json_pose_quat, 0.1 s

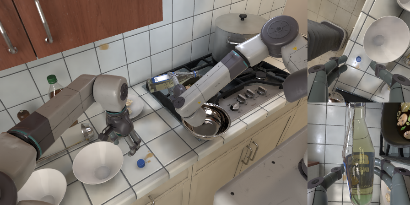R 674 -158 1107, 97 -26 -2, -4 -10 -99, 57, tips 0 -36 145, 12 38 147, -12 39 147. L 466 187 1114, 0 0 -100, 92 39 0, 51, tips 0 34 145, 12 -33 147, -12 -33 147. Camera -12 345 1724, 65 -38 -66, -54 -84 -5
{"right": {"position": [0.674, -0.158, 1.107], "rotation": [0.398, -0.463, 0.542, -0.578], "gripper": 0.057, "thumb": [0.000, -0.036, 0.145], "index": [0.012, 0.038, 0.147], "middle": [-0.012, 0.039, 0.147]}, "left": {"position": [0.466, 0.187, 1.114], "rotation": [0.001, 0.552, 0.834, -0.001], "gripper": 0.051, "thumb": [0.000, 0.034, 0.145], "index": [0.012, -0.033, 0.147], "middle": [-0.012, -0.033, 0.147]}}

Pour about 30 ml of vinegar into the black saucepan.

{"right": {"position": [0.673, -0.157, 1.108], "rotation": [0.392, -0.469, 0.537, -0.581], "gripper": 0.042, "thumb": [0.000, -0.004, 0.135], "index": [0.012, 0.010, 0.140], "middle": [-0.012, 0.010, 0.140]}, "left": {"position": [0.452, 0.214, 1.138], "rotation": [-0.003, 0.552, 0.834, 0.000], "middle": [-0.012, -0.034, 0.146]}}
